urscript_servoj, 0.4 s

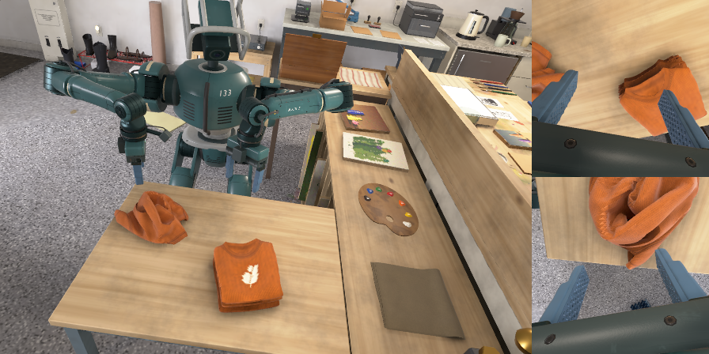R joints 113 37 -98 102 -71 92 -44, 439 -137 168, 0 0 -100, 95 31 0, 73. L joints 127 41 -110 103 113 -83 24, 458 167 201, 13 -5 -99, 54 84 3, 88. Torso joints 263. Base. Camera 1211 208 802, -79 3 -61, -6 99 12
servoj([1.9748, 0.6386, -1.7111, 1.7741, -1.2341, 1.6080, -0.7656]) # right
rq_move(87) # right
servoj([2.2154, 0.7158, -1.9250, 1.7922, 1.9699, -1.4466, 0.4148]) # left
rq_move(52) # left
set_torso([0.263])
set_base([0.000, 0.000, 0.0000])

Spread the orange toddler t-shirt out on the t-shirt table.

servoj([1.9766, 0.6805, -1.7551, 1.7820, -1.2486, 1.5798, -0.5248]) # right
rq_move(100) # right
servoj([2.1276, 0.5714, -1.8871, 1.7250, 1.9700, -1.4175, 0.1956]) # left
rq_move(73) # left
set_torso([0.264])
